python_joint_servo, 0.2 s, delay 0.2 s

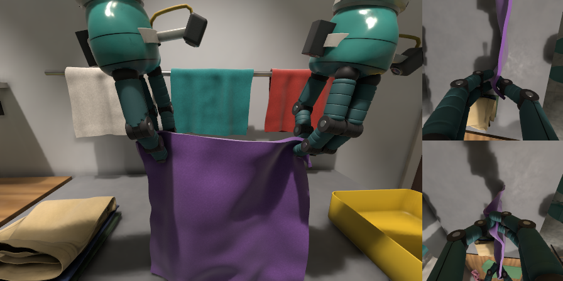R joints 91 69 -68 120 95 -77 -108, 420 -143 1018, 14 19 -97, -99 2 -14, 0, tips 0 -5 143, 12 2 144, -12 9 146. L joints 104 55 -80 114 -84 72 -98, 419 48 1020, 14 -18 -97, -99 -1 -14, 0, tips 0 10 146, 12 -6 148, -12 -6 147. Torso joints 480. Base. Head -3 15. Camera 201 -5 1084, 96 -5 -26, -5 -100 0
right.servo_j([1.583, 1.200, -1.186, 2.086, 1.664, -1.351, -1.888])
right.gripper.move(0.000)
right.move_thumb(0.000, -0.005, 0.143)
right.move_index(0.012, 0.002, 0.144)
right.move_middle(-0.012, 0.009, 0.146)
left.servo_j([1.822, 0.955, -1.402, 1.995, -1.464, 1.250, -1.709])
left.gripper.move(0.000)
left.move_thumb(0.000, 0.010, 0.146)
left.move_index(0.012, -0.006, 0.148)
left.move_middle(-0.012, -0.006, 0.147)
torso.move(0.480)
base.move(0.000, 0.000, 0.000)
head.move(-0.052, 0.262)

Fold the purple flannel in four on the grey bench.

right.servo_j([1.580, 1.103, -1.276, 1.993, 1.565, -1.361, -1.897])
right.move_thumb(0.000, 0.004, 0.138)
right.move_index(0.012, -0.002, 0.142)
right.move_middle(-0.012, -0.001, 0.142)
left.servo_j([1.758, 0.907, -1.441, 1.911, -1.534, 1.211, -1.760])
left.move_thumb(0.000, -0.008, 0.138)
left.move_index(0.012, 0.008, 0.141)
left.move_middle(-0.012, 0.006, 0.141)
